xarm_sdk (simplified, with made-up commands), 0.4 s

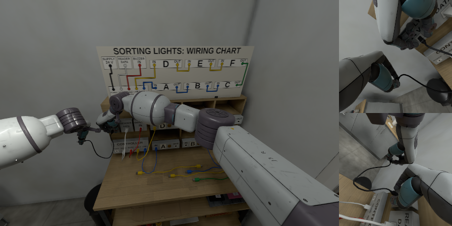R 770 353 238, 32 1 -95, 0 100 1, 11, tips 22 36 153, 23 80 155, 8 54 97. L 695 489 228, -1 38 -92, -96 -27 -10, 0, tips 22 -45 153, 24 -72 155, 8 -56 78. Base. Head 0 29. Camera 156 0 695, 88 0 -48, 0 -100 0
right.set_servo_cartesian([770.0, 352.9, 237.6, 179.5, 18.4, 179.6])
right.set_gripper_position(80)
right.move_thumb(21.7, 35.8, 152.7)
right.move_index(23.0, 80.4, 155.1)
right.move_middle(8.2, 54.5, 96.7)
left.set_servo_cartesian([694.9, 489.0, 228.0, -173.7, 21.8, -71.9])
left.set_gripper_position(0)
left.move_thumb(21.7, -45.4, 153.2)
left.move_index(24.2, -71.7, 154.5)
left.move_middle(8.5, -55.6, 78.4)
base.move(0.0, 0.0, 0.0)
head.move(-0.1, 28.7)

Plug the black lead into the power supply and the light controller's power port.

right.set_servo_cartesian([768.5, 352.9, 241.7, 179.6, 18.3, 179.5])
right.set_gripper_position(81)
right.move_thumb(21.8, 35.1, 152.6)
right.move_index(22.9, 80.2, 155.1)
right.move_middle(8.2, 54.5, 94.5)
left.set_servo_cartesian([693.4, 489.6, 227.0, -173.8, 21.7, -74.1])
left.move_thumb(24.6, -62.3, 147.9)
left.move_index(26.8, -54.5, 148.4)
